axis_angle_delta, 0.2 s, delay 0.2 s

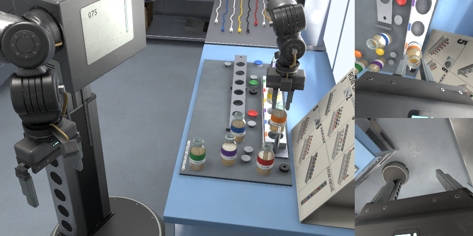R 395 -487 318, 0 0 -100, 0 -100 0, 110. L 594 246 160, 0 0 -100, 91 41 0, 31. Base. Camera 935 -886 915, -44 69 -58, 84 54 0

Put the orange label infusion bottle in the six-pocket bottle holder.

right position: -0.1 0.1 0.0
left position: -0.1 -0.1 -1.2; rotation: -0.50 -0.61 0.62 0.6; gripper: 2.2
base: 0.0 0.0 0.0
